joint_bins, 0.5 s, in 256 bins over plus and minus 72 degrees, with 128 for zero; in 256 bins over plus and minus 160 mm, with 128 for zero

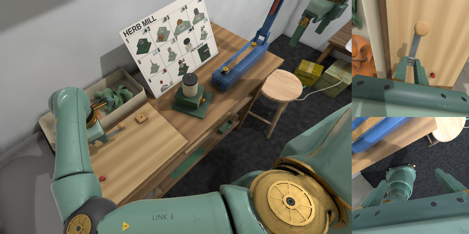R joints 137 55 -101 119 154 -118 103, 424 -238 245, 0 0 -100, 0 -100 0, 110. L joints 95 71 -80 80 122 -111 -41, 519 513 90, 1 2 -100, -100 -7 -1, 17. Torso joints 229. Base. Camera 158 376 641, 47 -19 -86, -48 -87 -7

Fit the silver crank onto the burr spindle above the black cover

128 128 128 128 128 128 128 255 146 113 117 151 141 119 193 1 128 128 128 128
